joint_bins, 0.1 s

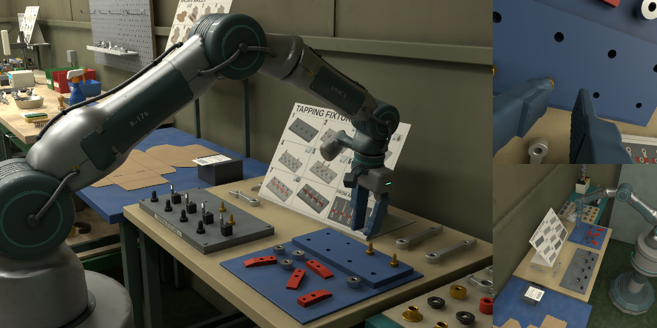R joints 8 53 69 8 59 -7, 718 -68 75, 1 13 -99, 10 99 13, 24. Torso joints 225. Base. Camera -197 -820 560, 60 75 -28, 78 -63 -3

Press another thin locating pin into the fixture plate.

129 130 126 128 128 127 69 128 128 128 128
